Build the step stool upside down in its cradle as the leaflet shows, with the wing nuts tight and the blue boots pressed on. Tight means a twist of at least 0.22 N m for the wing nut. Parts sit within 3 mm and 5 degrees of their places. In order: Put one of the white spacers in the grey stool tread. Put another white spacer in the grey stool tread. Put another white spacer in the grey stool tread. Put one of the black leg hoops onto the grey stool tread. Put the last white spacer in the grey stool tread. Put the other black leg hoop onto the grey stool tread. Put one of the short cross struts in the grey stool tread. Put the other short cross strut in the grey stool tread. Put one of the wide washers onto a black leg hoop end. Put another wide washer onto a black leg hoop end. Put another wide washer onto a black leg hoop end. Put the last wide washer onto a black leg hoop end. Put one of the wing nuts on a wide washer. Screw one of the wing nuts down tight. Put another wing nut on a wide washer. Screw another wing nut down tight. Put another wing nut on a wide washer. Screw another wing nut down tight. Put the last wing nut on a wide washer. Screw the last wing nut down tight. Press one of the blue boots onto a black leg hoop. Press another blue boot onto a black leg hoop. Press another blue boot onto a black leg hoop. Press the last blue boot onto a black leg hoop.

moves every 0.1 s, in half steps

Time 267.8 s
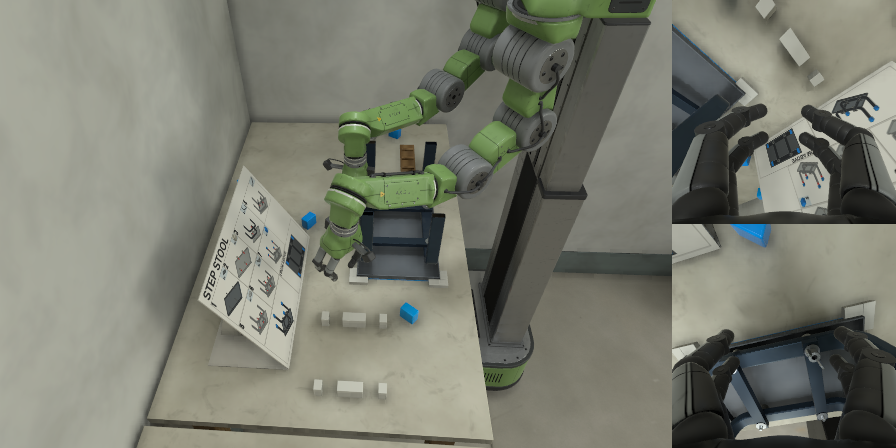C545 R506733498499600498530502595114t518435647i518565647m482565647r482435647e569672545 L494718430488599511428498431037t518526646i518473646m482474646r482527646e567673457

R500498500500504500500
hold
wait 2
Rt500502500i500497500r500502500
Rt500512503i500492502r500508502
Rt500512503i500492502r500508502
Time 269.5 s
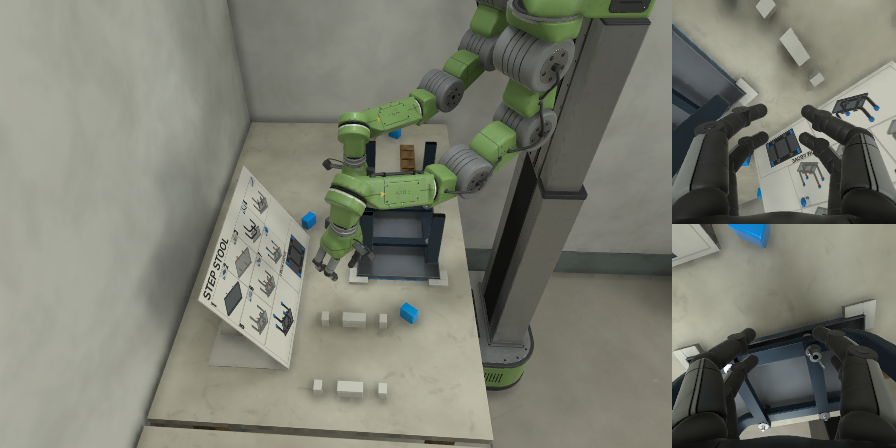C545 R506733498499600499531502595064t518461650i518541650m482566647r482459650e568672545 L494718431488599511428498431037t518526646i518473646m482474646r482527646e567673457

R502508502t500504498i500497499r500503499
R502518502t500505498
R502522502t500505498i500498499r500502499
R504520502i500498499r500502499
R518510497i500497499r500502499
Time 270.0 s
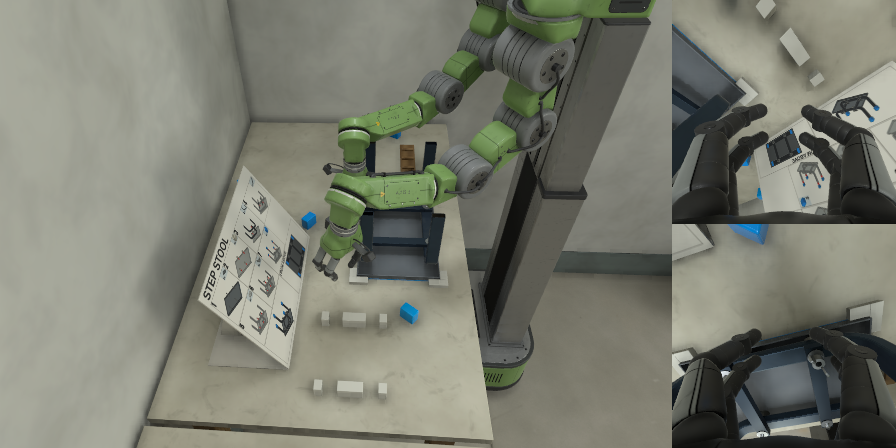C545 R507737497499600499531502595052t518468647i518537649m482566647r482463649e568673545 L494718430488599511428498431037t518526646i518473646m482474646r482527646e567673457

R531502489r500502499
R532498475i500497499r500502499
R523498464r500503499
R503496460i500498499
R487498463i500498499r500502499
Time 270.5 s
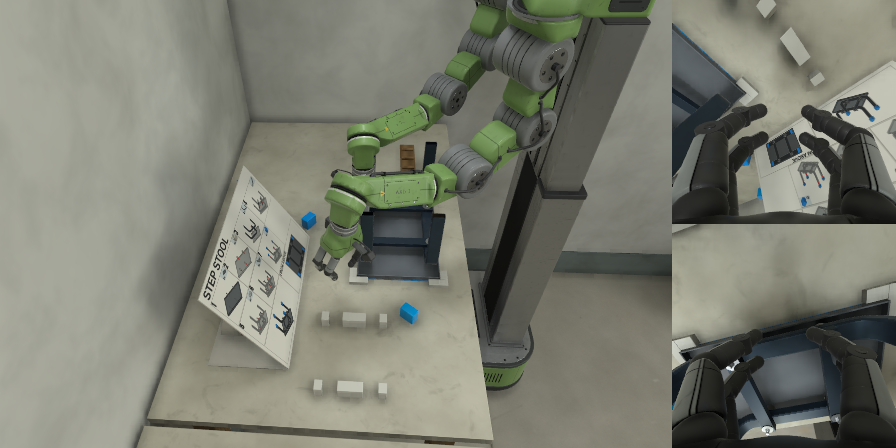C545 R512738491499600499531501595048t518469647i518533648m482570646r482467648e570673542 L494718431488599511428498431037t518526646i518473646m482474646r482527646e567673457

R470498474r500502499
R465498489
R460496507
R464498523
R475500536
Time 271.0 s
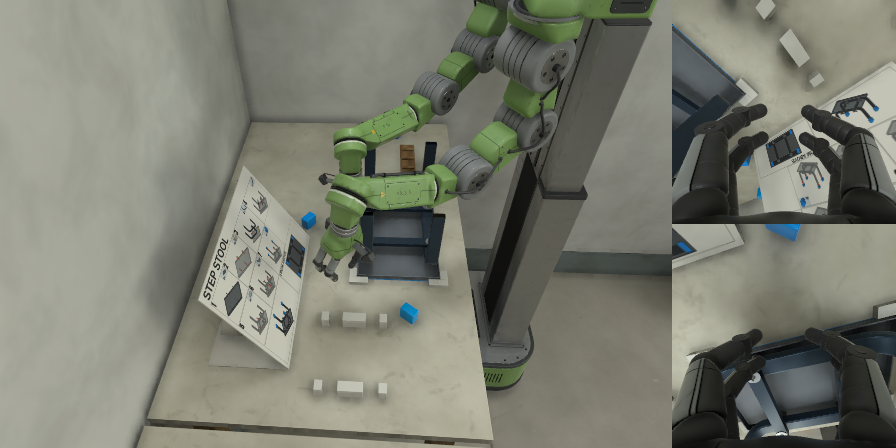C545 R503738488499600499531501595047t518469647i518531647m482565647r482469647e562670538 L494718430488599511428498431037t518526646i518473646m482474646r482527646e567673457

R493502543
R515502541
R533500536
R544500519
R544500502
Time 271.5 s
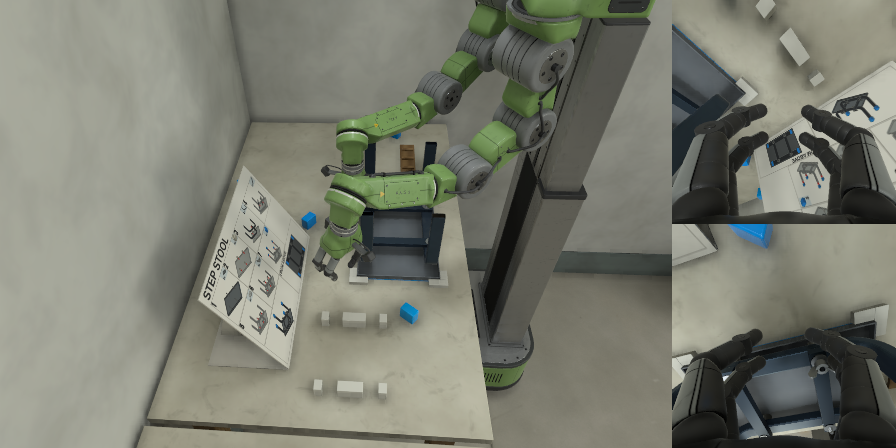C545 R506738497499600498531502595046t518469647i518531647m482562648r482469647e568674544 L494718431488599511428498431037t518526646i518473646m482474646r482527646e567673457

R539500485
R530500472
R513500463
R499500462m500497501
R481498467m500497501
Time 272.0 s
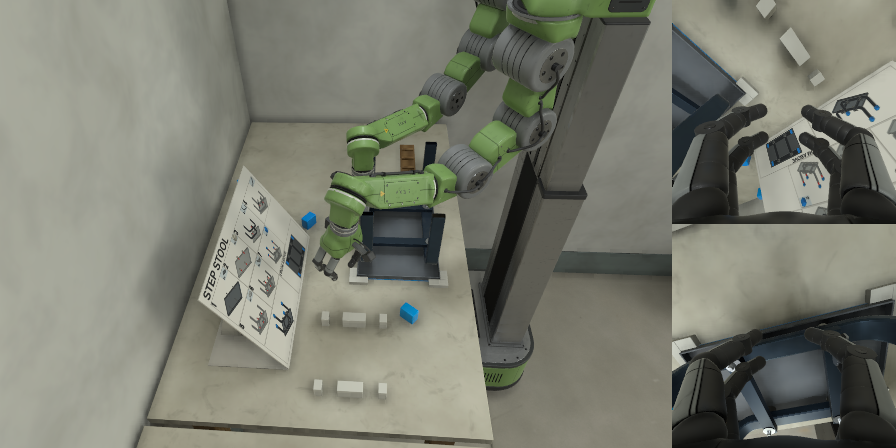C545 R511738490499600499530501595046t518469647i518531647m482570646r482469647e569673541 L494718431488599511428498431037t518526646i518473646m482474646r482527646e567673457

R468500478m500496501
R462500497
R461498515
R470496530
R483496541
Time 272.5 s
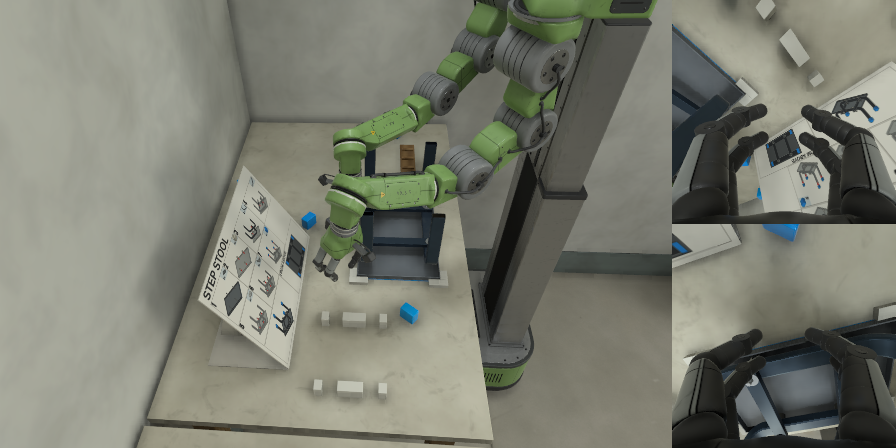C545 R503738489499600499531501595046t518469647i518531647m482564647r482469647e563670538 L494718430488599511428498431037t518526646i518473646m482474646r482527646e567673457

R504498546
R521498542
R534498529
R541498511
R541500491
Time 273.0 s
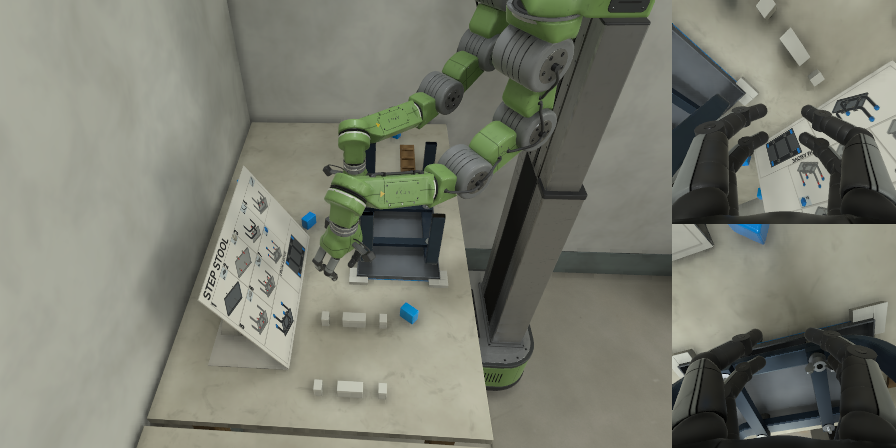C545 R507738497499600498531502595046t518469647i518531647m482563648r482469647e569674545 L494718431488599511428498431037t518526646i518473646m482474646r482527646e567673457

R534502477
R521500466
R507498459
R491498463
R476498472
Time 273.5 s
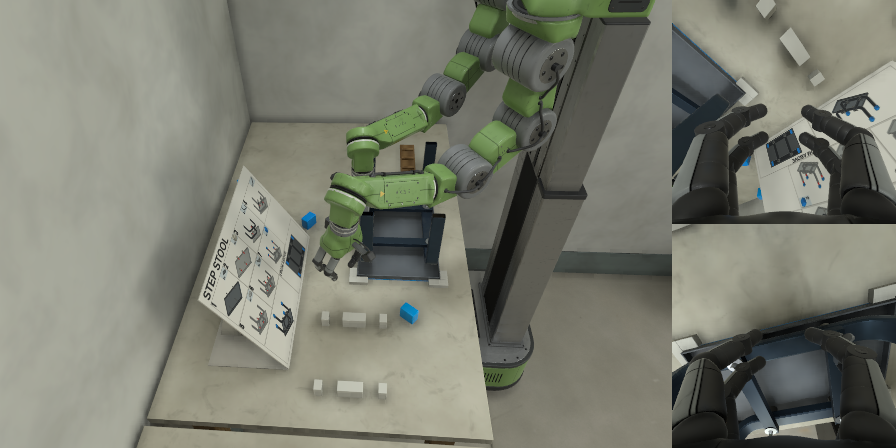C545 R511739489499600499531501595047t518469647i518531647m482571645r482469647e569673541 L494718431488599511428498431037t518526646i518473646m482474646r482527646e567673457

R463496487
R458496501
R460496521m500497501
R473498536
R492500545
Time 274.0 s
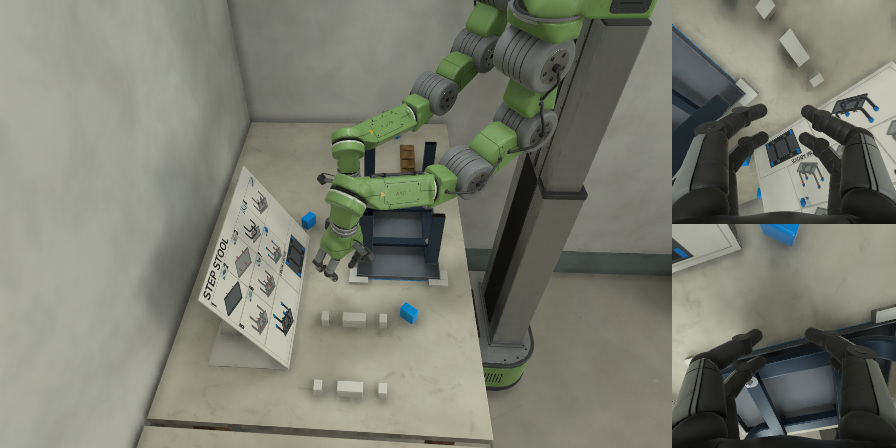C545 R502738490499600499531502595047t518469647i518531647m482564647r482469647e562670539 L494718430488599511428499431037t518526646i518473646m482474646r482527646e567673457

R511502543m500503499
R529502536
R538502523
R543502505
R541500487
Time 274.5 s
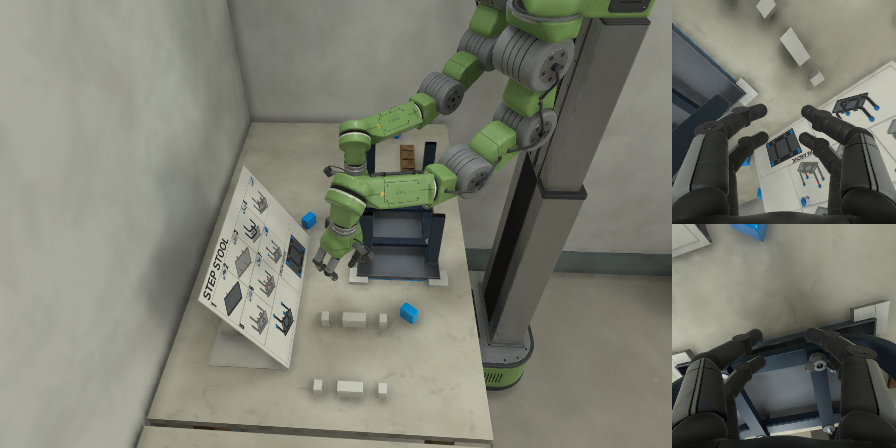C545 R508739497499600498531502595047t518469647i518531647m482565647r482469647e569675545 L494718431488599511428498431037t518526646i518473646m482474646r482527646e567673457

R530498472
R515496463
R495494460i500499500m500497501
R481492463m500495501
R468494476m500496501
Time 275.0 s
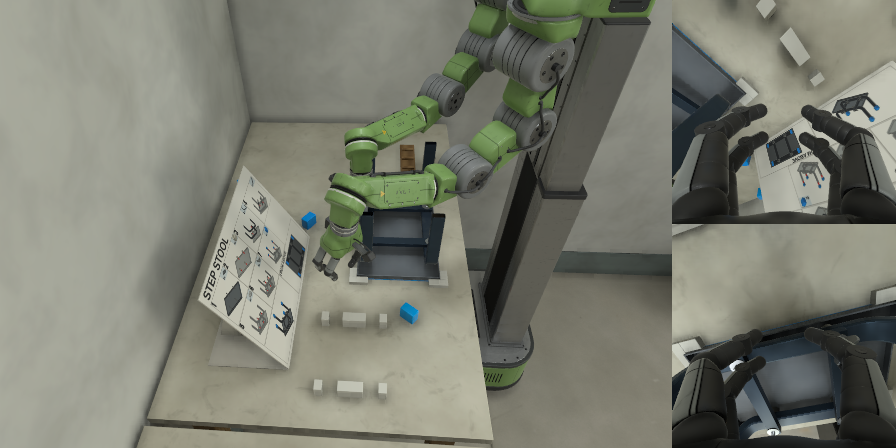C545 R510739488499600499531501595046t518469647i518531647m482572645r482469647e567673540 L494718431488599511428498431037t518526646i518473646m482474646r482527646e567673457

R461496493
R461498513
R468500529m500499500
R483500539m500502500
R500500544
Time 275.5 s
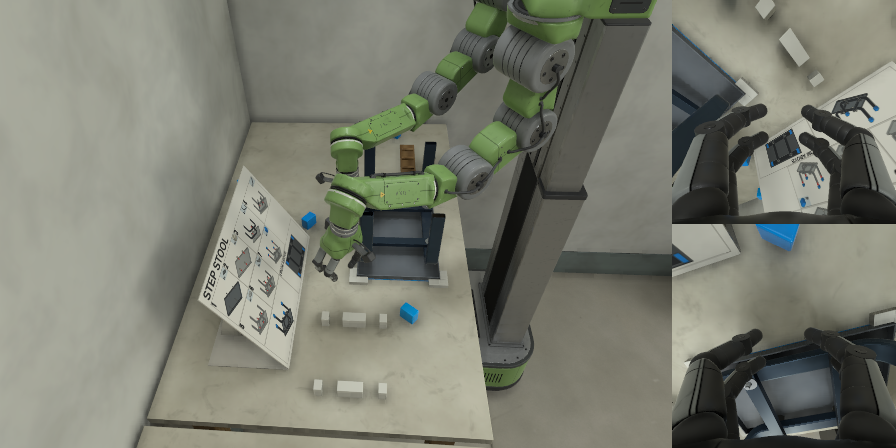C545 R501738491499600498531502595046t518469647i518531647m482566646r482469647e562670539 L494718430488599511428499431037t518526646i518473646m482474646r482527646e567673457

R519498539m500504499
R535498531
R543500515
R540502499
R526502494m500503499
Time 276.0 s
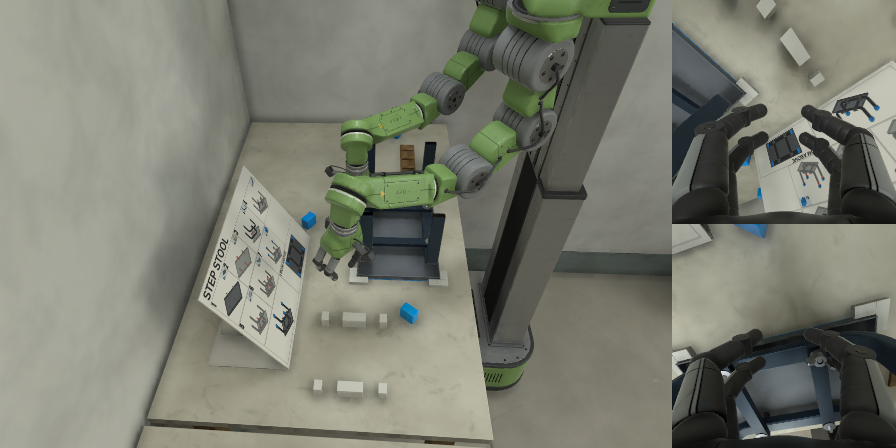C545 R508739497499600498531502595046t518469647i518531647m482568646r482469647e570675545 L494718431488599511428498431037t518526646i518473646m482474646r482527646e567673457

Rm500499500
R502498500m500497501
hold
R502496502t500503500i500497500m500496502r500503500
R503490510t500508500i500491500r500508500
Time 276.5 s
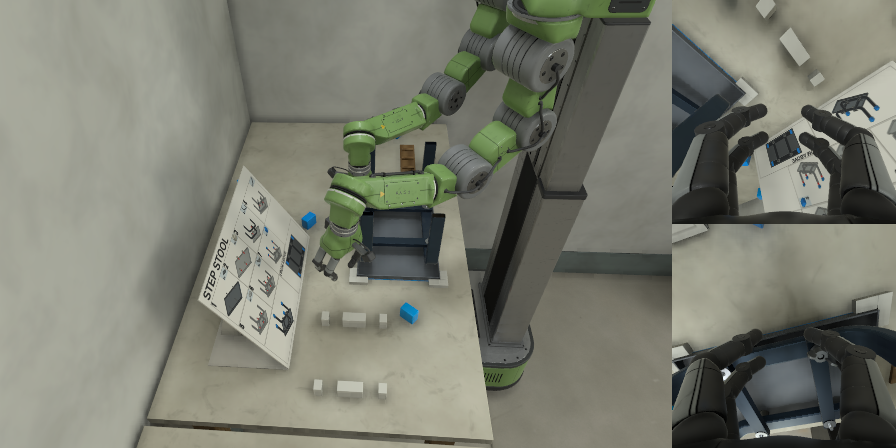C545 R510739496499600499531502595045t518469647i518530647m482571645r482470647e570675545 L494718431488599511428499431037t518526646i518473646m482474646r482527646e567673457

R501484518498500502500t500506500i500495500m500495502r500505500
R504478522t500504499i500494498m500488502r500506498
R508474519t500508497i500488496m500480502r500513496
R511476517500492500500t500502500i500498500m500500499r500501500
R515482515500480500500t500502501i500499502m500501499r500501502
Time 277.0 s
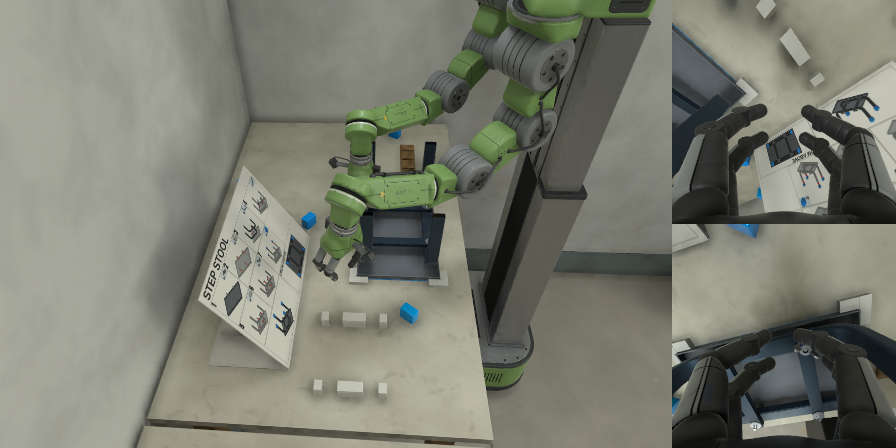C545 R511733500498600497529503596022t518480645i518518644m482555648r482482644e573675548 L494718431488599511428498431037t518526646i518473646m482474646r482527646e567673457

R517490513500464500500t500501501m500499498r500499502
R515498513502450500500t500502501m500490500
R517500513502438500500i500499500m500489500
R517500513500430500500m500488500
R513498513500426500500m500489500e511486509 Le498502500
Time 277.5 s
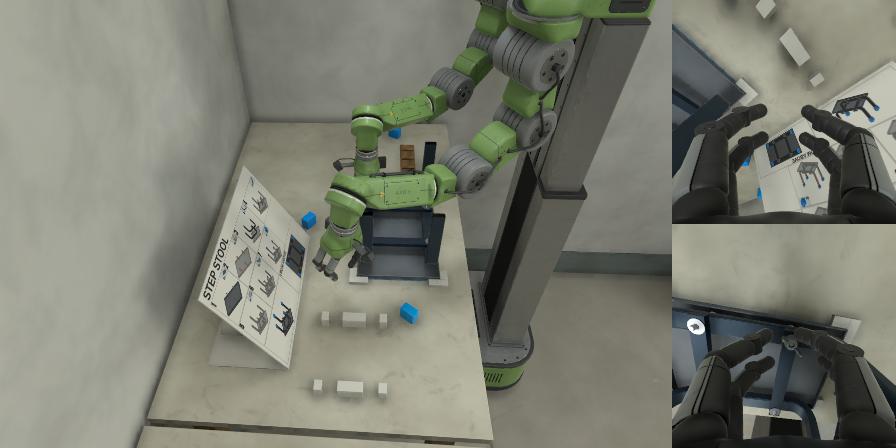C545 R515732503499600497481503598023t518481647i518519647m482547647r482481646e577674551 L494718430488599511428499431037t518526646i518473646m482474646r482527646e567673457

R509498515500426500500m500489500
R507498513500434498500m500488500
R507500511500442500500m500488500
R507498507500458500500m500488500
R506498504500472500500m500488500
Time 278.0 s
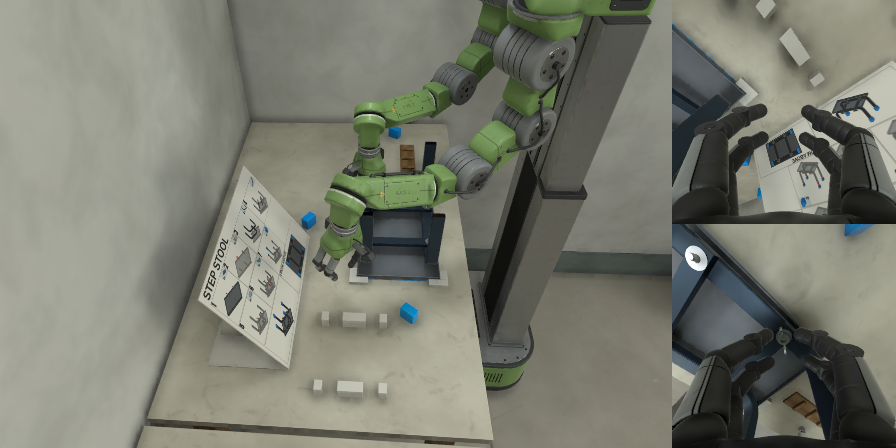C545 R517732507501600497432503573023t518481647i518519647m482530647r482481646e579672553 L494718431488599511428499431037t518526646i518473646m482474646r482527646e567673457

R504498502500486500500t500502499i500497499m500498499r500502499
Rt500507497i500490496m500493497r500510497
Rt500499500i500501500m500494500r500500501
R502500502500500500500t500497501i500503501m500495501r500497501
hold
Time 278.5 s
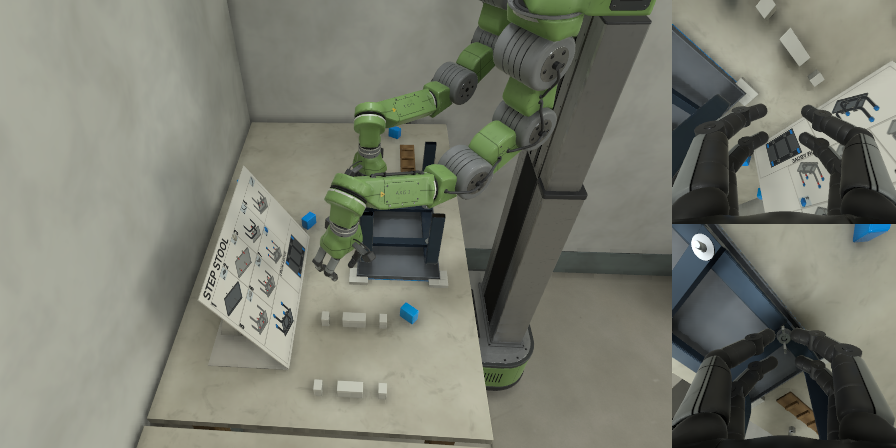C545 R518732507501600498427503568019t518482646i518517646m482520646r482483646e579672553 L494718430488599511428498431037t518526646i518473646m482474646r482527646e567673457

R502508502500494500500
R502518500500488500500
R504522500
R504520500
R502514502
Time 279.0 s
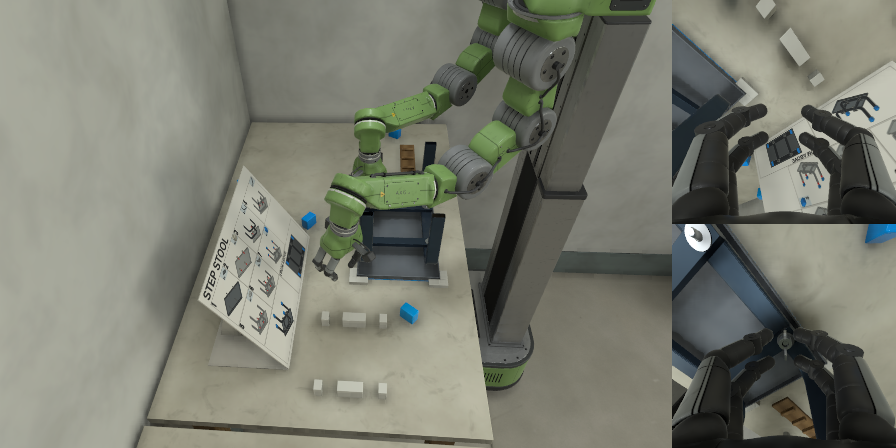C545 R518736507502600498424503564022t518481647i518518646m482520647r482481646e579673553 L494718430488599511428498431037t518526646i518473646m482474646r482527646e567673457

R502508504
hold
hold
hold
R500500500t500505500i500496500m500495500r500504500
hold
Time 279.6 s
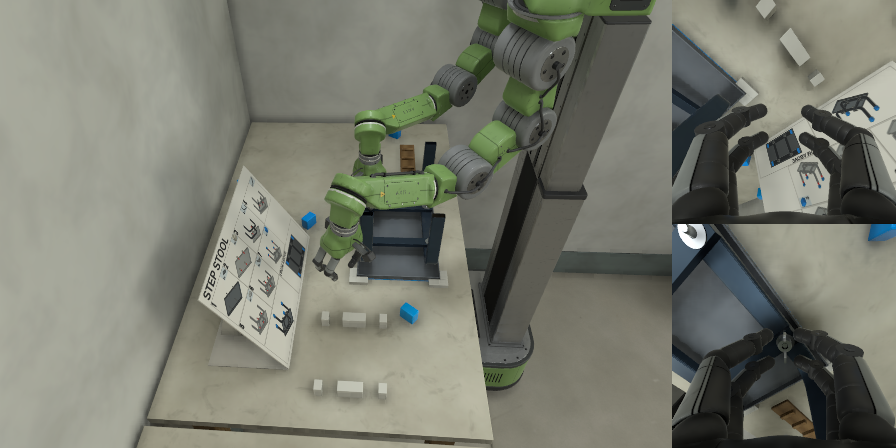C545 R518738507502600498424503564020t518482647i518518646m482519647r482481646e579673553 L494718431488599511428498431037t518526646i518473646m482474646r482527646e567673457

R500500502500502500500t500505500i500496500m500495500r500504500
Rt500505500i500496500m500494500r500504500
R502500504500502500500t500505500i500496500m500495500r500504500
R502500502t500505500i500496500m500494500r500504500
R502500502500504502500t500505500i500495500m500494500r500504500
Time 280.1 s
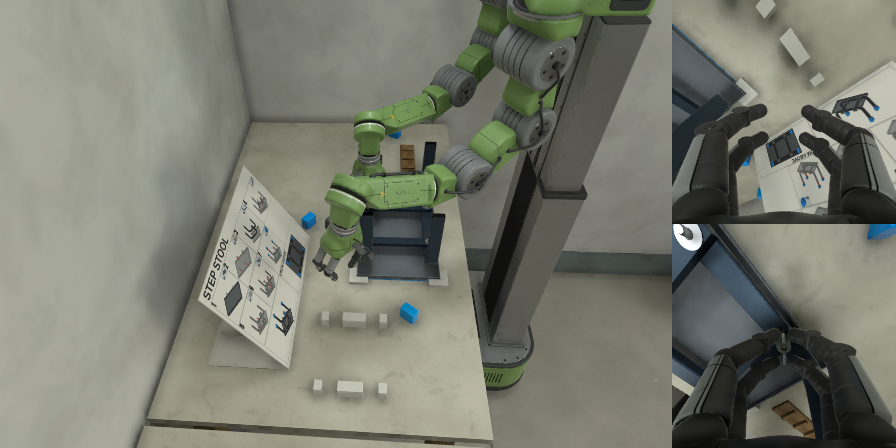C545 R518738507502600498425503566005t518490647i518512646m482510647r482488646e579673553 L494718431488599511428498431037t518526646i518473646m482474646r482527646e567673457

R502498500500508502500t500505500i500495500m500494500r500504500
R502500502500516500500t500500499i500495500m500499499r500505500
R502500502498530500500t500500499i500495500r500505500
R502500502498552500500i500501500m500499499r500505500
R502500500500574500500t500513495i500488494m500482493r500512494
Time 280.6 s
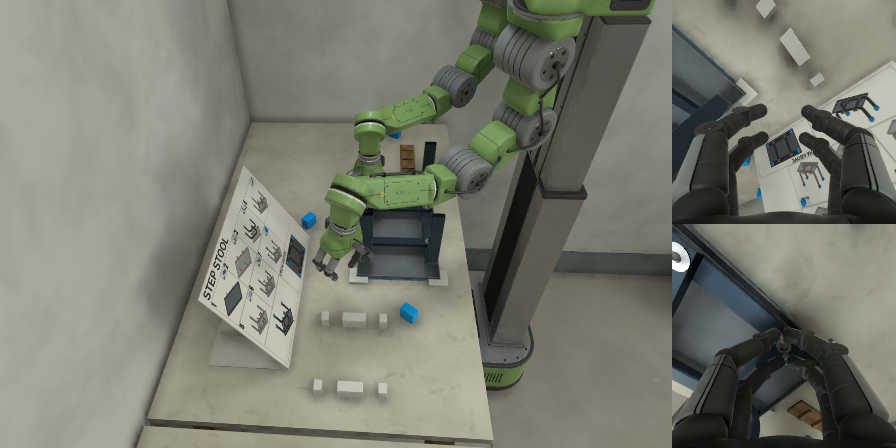C545 R517738506501600497442503581001t518490647i518507647m482511647r482494647e579674553 L494718431488599511428498431037t518526646i518473646m482474646r482527646e567673457

R500500500500584500500t500523488i500475484m500468482r500524484
R500500502500582500500t500529483i500464474m500459472r500533475
R500498502500568500500i500464474
R500496502500552500500
R500496502500544500500i500465475
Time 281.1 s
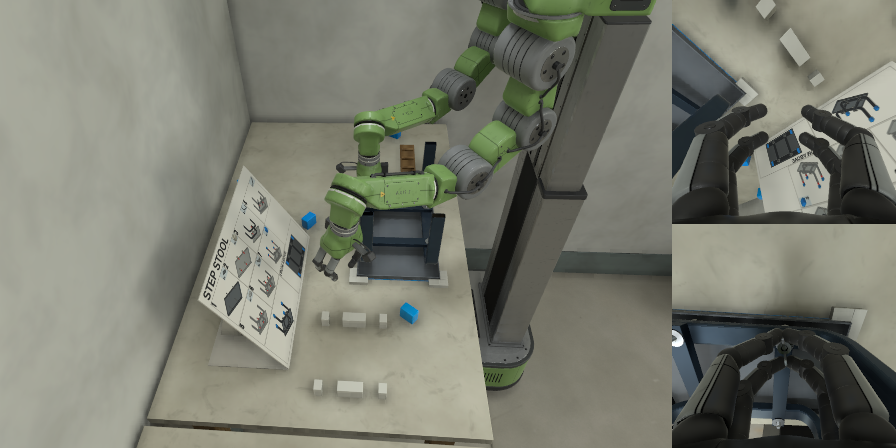C545 R517738506499600498503503600000t518493646i518505645m482508647r482496645e579676553 L494718430488599511428498431037t518526646i518473646m482474646r482527646e567673457

R500496502500544500500
R500496502500544502500
R500496502500542502500
R500496502500532500500
R498496500500522500500
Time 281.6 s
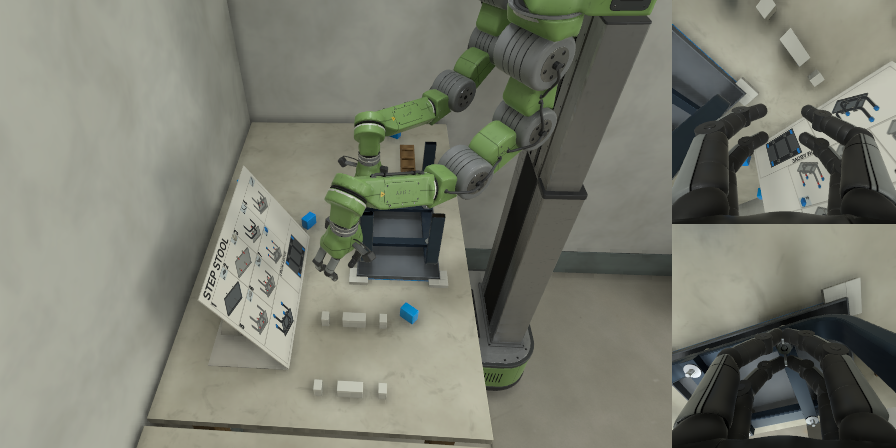C545 R516738506498600498538502592000t518493646i518505645m482508647r482496645e579677553 L494718430488599511428498431037t518526646i518473646m482474646r482527646e567673457

R498496500500516500500
R498496500498514500500
R498496500498514500500r500531478
R498496500500516500500
R498496500500516502500
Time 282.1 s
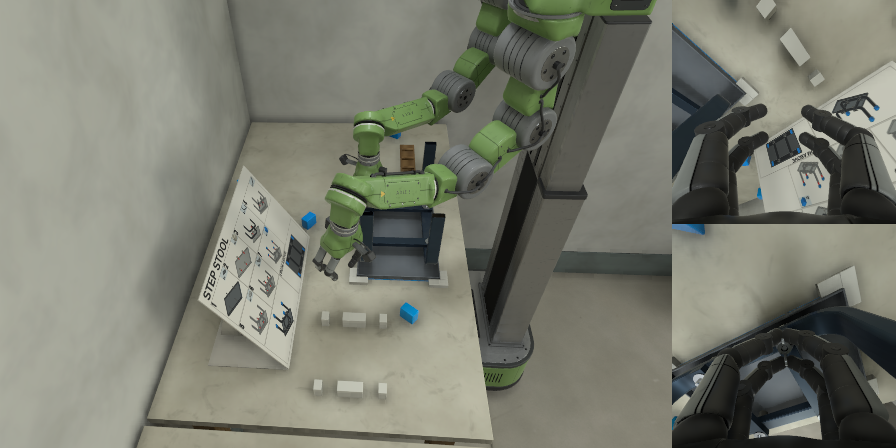C545 R516738506498600498550502586000t518493646i518505645m482508647r482496645e578678553 L494718431488599511428498431037t518526646i518473646m482474646r482527646e567673457

R498496502500516502500
R498496502500516500500
R502500502500498500500
hold
hold
